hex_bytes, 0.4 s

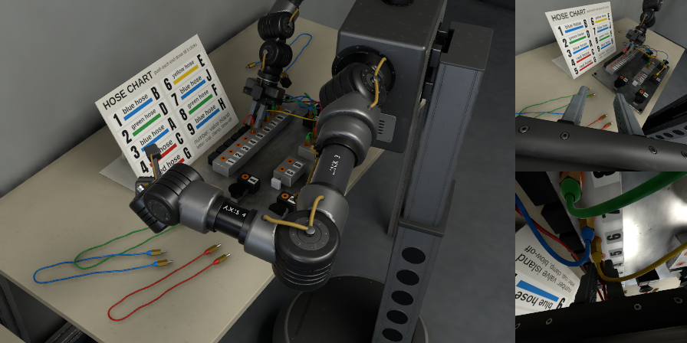R 5 1155 1500, -28 87 -41, 82 0 -57, 13. L -163 904 977, 1 50 87, 100 0 -2, 40. Base. Camera 1232, 1 67 74, 100 -1 0

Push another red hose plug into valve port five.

83F80986A800800800FF0800800800800800800A1C800800800
